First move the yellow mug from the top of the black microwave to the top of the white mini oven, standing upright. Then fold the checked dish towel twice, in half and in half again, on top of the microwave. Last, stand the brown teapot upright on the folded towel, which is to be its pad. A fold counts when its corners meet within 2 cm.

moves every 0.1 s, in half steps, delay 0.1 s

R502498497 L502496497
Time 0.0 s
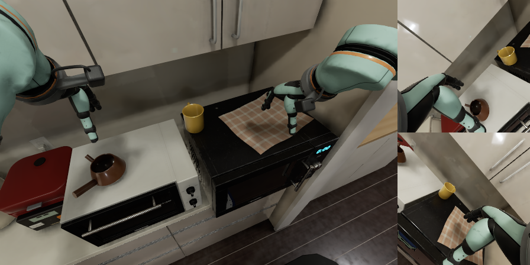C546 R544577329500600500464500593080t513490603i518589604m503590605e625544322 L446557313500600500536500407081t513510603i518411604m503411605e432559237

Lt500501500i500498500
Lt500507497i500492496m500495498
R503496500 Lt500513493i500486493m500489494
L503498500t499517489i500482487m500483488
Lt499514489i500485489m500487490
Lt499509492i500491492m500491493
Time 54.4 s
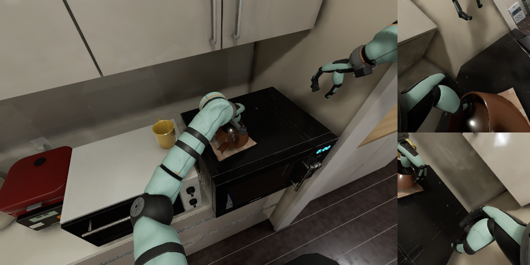C546 R590586368500600500456500590030t513518604i518560605m503560605e662559308 L528614366512597519446522419000t513467604i518458605m505455605e469601283

hold
hold
hold
L497498498t504478489i498515492m499508495
Lt500498500i500501500m500501500
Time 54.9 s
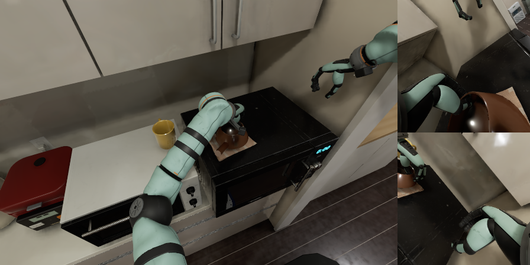C546 R591586368500600500456500590030t513518604i518560605m503560605e662559308 L528614366512597519446522419000t514467604i518458605m505455605e469601283

Lt500501500i500499500m501499500
Lt501501500i500499500m501498501
L500498497t501501499i500498499m501497500
Lt500502500i500498500m500497500
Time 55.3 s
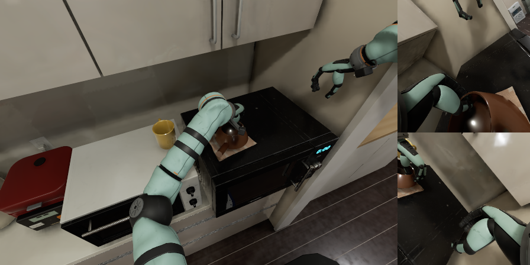C546 R591586368500600500456500590030t513518604i518560605m503560605e662559308 L527614366512598518446522419002t513469604i518456606m505454606e469601283

Lt500507500i500490500m500492500
Lt500513500i500485500m499487500
Lt500516500i500482500m499484500
hold
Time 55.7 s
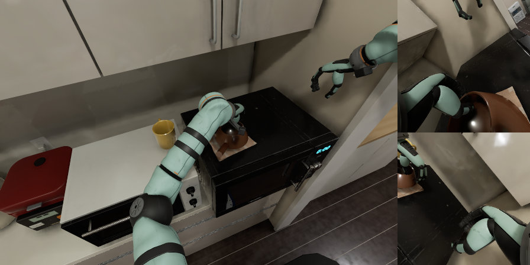C546 R591586368500600500456500590030t513518604i518560605m503560605e662559308 L528614366512598518446522419016t513476604i518447605m505446606e469601283

Lt500506500
Lm499498500
hold
hold
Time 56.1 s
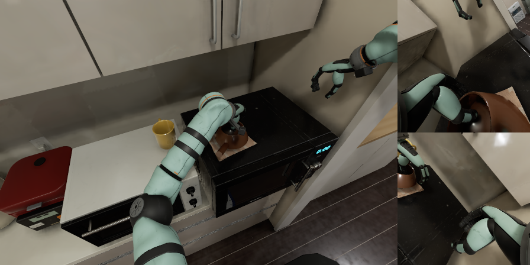C546 R591586368500600500456500590030t513518604i518560605m503560605e662559308 L528614366512598518446522419040t513487604i518435605m503435606e469601283

hold
Li499500500
L498496496
hold
L498484493
L496462489
L491446486
L489440482
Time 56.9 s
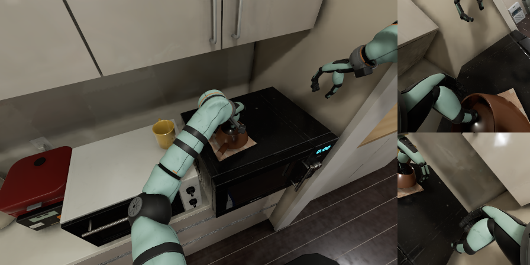C546 R591587368500600500456500590030t513518604i518560605m503560605e662559308 L527611365512598518446522419040t513487604i517435605m503435606e468599283

L482434471
L471422453
L459416439
L453412429e452460474
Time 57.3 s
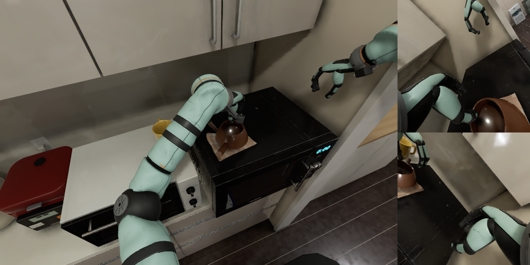C546 R591587368500600500456500590030t513518604i518560605m503560605e662559308 L523596359512597519446522419040t513487604i517435605m503435606e463592281

L460430440
L480462467
L494488491
hold
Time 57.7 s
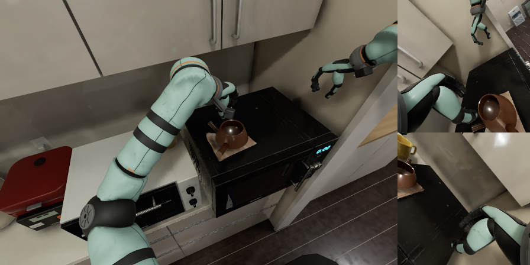C546 R590586368500600500456500590030t513518604i518560605m503560605e662560308 L516583348512597519446523419040t513487604i517435605m503435606e455585277

hold
hold
R494526488520484500500
R491558483538470499500
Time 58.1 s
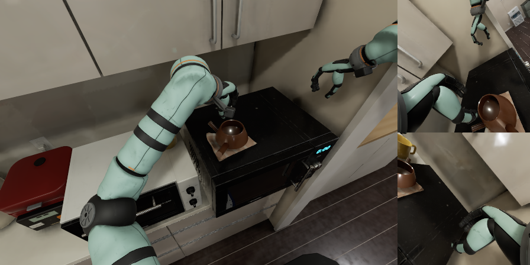C546 R591587369500600500456500590030t513518604i518560605m503560605e661560308 L516583348512598518446522419040t513487604i517435605m503435606e455585277

R491570478543466500500
R491570478544466501500
R493572480546464499500
R492570481543464500500
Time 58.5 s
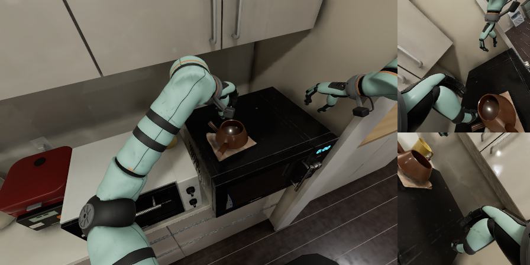C546 R589601366497595530436475573030t513518604i518560605m503560605e669564300 L516583348512598518446522419040t513487604i517435605m503435606e455585277

R492552484530474500500 L497498498
R492532487518484499500
R494522491513488500500
R494520491513488500500e503520502
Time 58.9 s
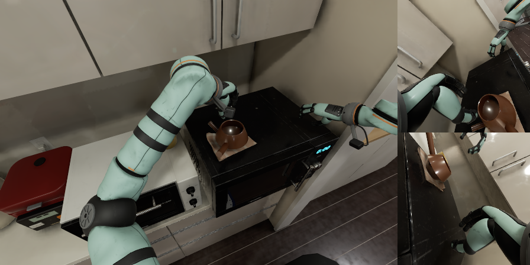C546 R587612364490585551424460551030t513518604i518560605m503560605e673566296 L516583348512598518446522419040t513487604i517435605m503435606e455585277

R494520491513488500500e509540502
R492522491513488500500e513572502
R501516496512492501500e518574493
R507504498e513542490
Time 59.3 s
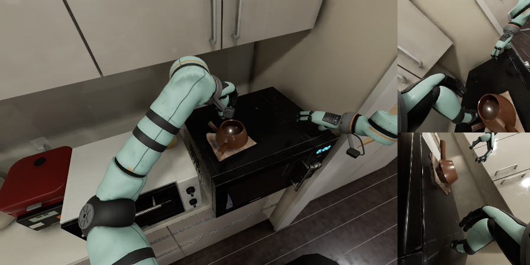C546 R585617363485580558419456539030t513518604i518560605m503560605e675575296 L516583348512598518446522419040t513487604i517435605m503435606e455585277

R502500497
R498498496
hold
hold
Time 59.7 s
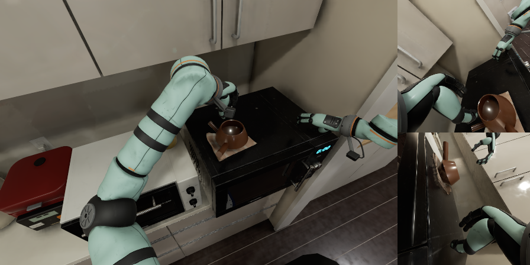C546 R586618363483579560419454537030t513518604i518560605m503560605e676580295 L516583348512598518446522419040t513487604i517435605m503435606e455585277

hold
hold
hold
hold
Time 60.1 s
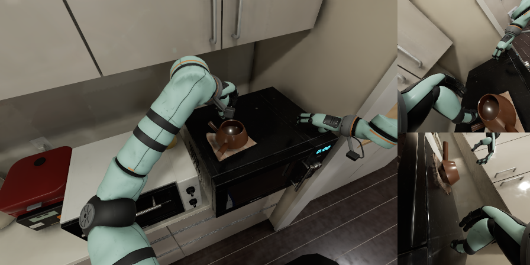C546 R586618363483579560419455537030t513518604i518560605m503560605e676580295 L516583348512598518446522419040t513487604i517435605m503435606e455585277

hold
hold
hold
hold
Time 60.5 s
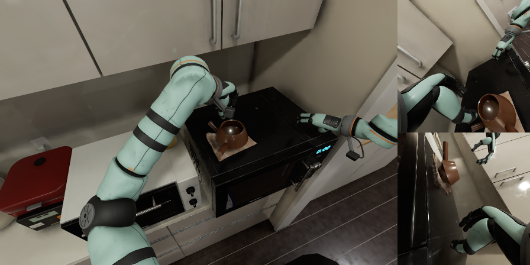C546 R586618363483579560419455537030t513518604i518560605m503560605e676580295 L516583348512598518446522419040t513487604i517435605m503435606e455585277

hold
hold
hold
hold
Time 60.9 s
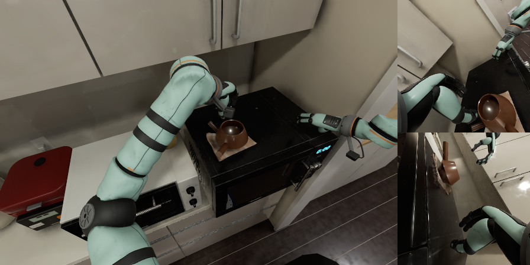C546 R586618363483579560419455537030t513518604i518560605m503560605e676580295 L516583348512598518446522419040t513487604i517435605m503435606e455585277

done
